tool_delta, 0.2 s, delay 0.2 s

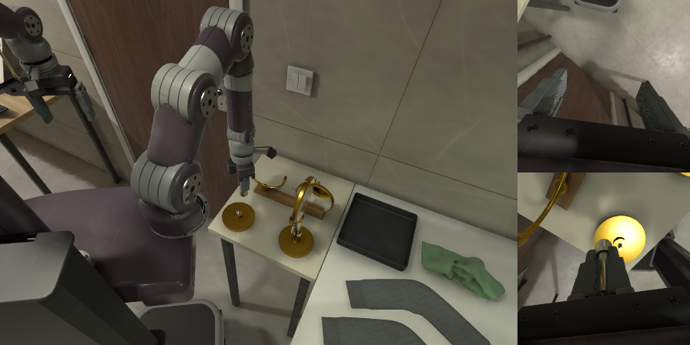R -47 754 638, 0 100 0, 31 0 -95, 15. L -477 472 627, 0 100 0, -100 0 -10, 94. Base. Camera 891, 0 74 68, 100 0 0

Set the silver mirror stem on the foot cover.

R460532524500499461485 L501500500500500500500 B500500500
